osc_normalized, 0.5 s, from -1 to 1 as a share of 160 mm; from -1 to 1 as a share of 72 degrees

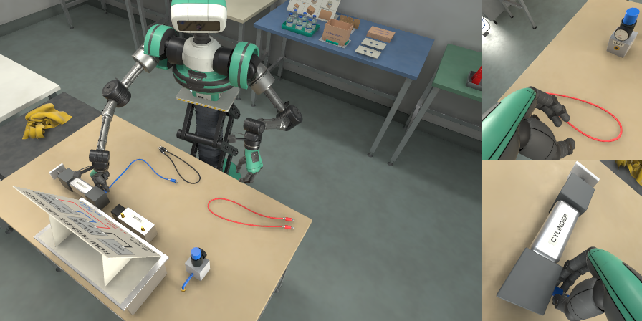R 591 -239 48, 15 31 -94, -31 -89 -34, 7, tips 12 35 124, 24 58 126, 5 57 126, -10 43 55, -22 42 51. L 425 332 208, -2 -43 -90, -63 -70 34, 24, tips 15 -27 125, 24 -66 125, 6 -67 125, -10 -40 66, -21 -39 60. Base. Camera 1195 549 1184, -64 -18 -74, -32 95 4

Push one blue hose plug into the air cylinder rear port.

[-0.045, -0.006, -0.005, 0.000, 0.000, 0.000, 1.00, 0.000, 0.000, 0.000, 0.000, 0.000, 0.000, 0.000, 0.000, 0.000, 0.000, 0.000, 0.000, 0.000, 0.000, 0.000, 0.000, 0.000, 0.000, 0.000, 0.000, 0.000, 0.49, 0.000, 0.000, 0.000, 0.000, 0.000, 0.000, 0.000, 0.000, 0.000, 0.000, 0.000, 0.000, 0.000, 0.000, 0.000, 0.000, 0.000, 0.000]
